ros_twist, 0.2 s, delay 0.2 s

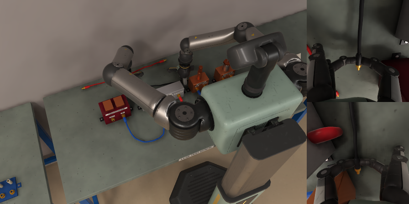R 564 0 5, 2 3 -100, 98 -18 2, 8, tips 0 -15 128, 23 91 138, 0 10 129, -23 95 136. L 613 321 27, -1 4 -100, -98 18 2, 8, tips 0 15 128, 23 -89 140, 0 -10 129, -23 -80 144. Base. Camera -351 479 1372, 52 -16 -84, -36 -93 -4

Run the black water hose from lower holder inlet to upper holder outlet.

right_twist: {linear: {x: 0.004, y: 0.003, z: 0.090}, angular: {x: 0.00, y: 0.01, z: 0.02}}
right_gripper: {position: 0.000}
right_thumb: {thumb_x: 0.000, thumb_y: 0.000, thumb_z: 0.000}
right_index: {index_x: 0.000, index_y: -0.004, index_z: 0.005}
right_middle: {middle_x: 0.000, middle_y: 0.000, middle_z: 0.000}
right_ring: {ring_x: 0.000, ring_y: -0.014, ring_z: 0.011}
left_twist: {linear: {x: -0.016, y: -0.002, z: 0.068}, angular: {x: 0.00, y: -0.03, z: -0.04}}
left_gripper: {position: 0.000}
left_thumb: {thumb_x: 0.000, thumb_y: 0.000, thumb_z: 0.000}
left_index: {index_x: 0.000, index_y: 0.000, index_z: 0.000}
left_middle: {middle_x: 0.000, middle_y: 0.000, middle_z: 0.000}
left_ring: {ring_x: 0.000, ring_y: 0.000, ring_z: 0.000}
cmd_vel: {linear: {x: 0.000, y: 0.000}, angular: {z: 0.00}}
